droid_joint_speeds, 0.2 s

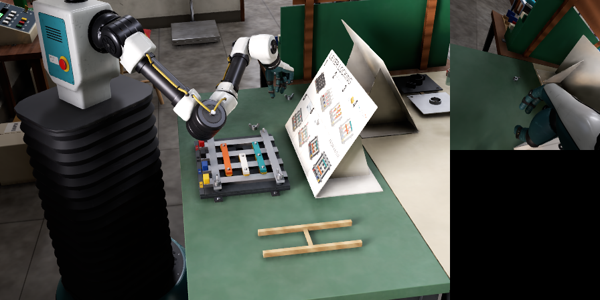R joints 12 47 116 45 -81 12, 480 -379 108, 0 0 -100, 99 14 0, 30, tips 15 25 124, 24 69 125, 6 69 125, -10 40 66, -21 39 60. Torso joints 327. Base. Camera -846 -1405 877, 62 60 -51, 67 -74 -5

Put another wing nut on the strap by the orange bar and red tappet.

[-0.01, 0.02, 0.01, 0.01, 0.02, 0.01, 0.69, 0.000, 0.000, 0.000, 0.000, 0.000, 0.000, 0.000, 0.000, 0.000, 0.000, 0.000, 0.000, 0.000, 0.000, 0.000, 0.000, 0.033, -0.012, 0.25]
